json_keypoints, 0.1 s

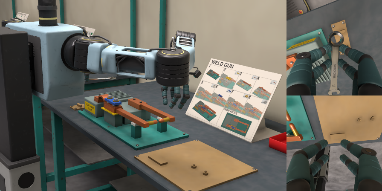R 374 -288 197, -17 4 -98, -20 -98 0, 25, tips 19 -21 131, 19 21 132, -19 20 131, -19 -20 131. L 412 401 149, 6 4 -100, 41 91 7, 11, tips 18 16 131, 19 -11 130, -19 -12 130, -19 15 131. Base. Camera -561 -1276 611, 60 75 -27, 78 -63 1
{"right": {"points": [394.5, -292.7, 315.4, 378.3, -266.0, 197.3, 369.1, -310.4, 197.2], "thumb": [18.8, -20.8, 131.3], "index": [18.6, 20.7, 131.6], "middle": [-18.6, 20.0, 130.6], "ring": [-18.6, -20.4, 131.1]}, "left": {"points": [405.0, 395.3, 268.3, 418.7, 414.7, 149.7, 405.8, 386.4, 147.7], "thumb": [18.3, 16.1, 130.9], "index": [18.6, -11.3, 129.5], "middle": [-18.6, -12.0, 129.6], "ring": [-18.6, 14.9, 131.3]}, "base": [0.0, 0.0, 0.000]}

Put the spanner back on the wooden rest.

{"right": {"points": [394.6, -292.8, 315.3, 378.4, -266.2, 197.2, 369.2, -310.6, 197.2], "thumb": [18.8, -20.7, 131.3], "index": [18.6, 20.7, 131.5], "middle": [-18.6, 20.2, 130.7], "ring": [-18.6, -20.1, 131.2]}, "left": {"points": [404.3, 429.0, 220.6, 411.0, 447.3, 101.8, 408.9, 427.0, 100.3], "thumb": [18.9, -0.8, 123.9], "index": [18.6, 12.7, 116.5], "middle": [-18.6, 13.2, 115.5], "ring": [-18.6, -13.9, 115.4]}, "base": [-0.2, 0.0, 0.000]}
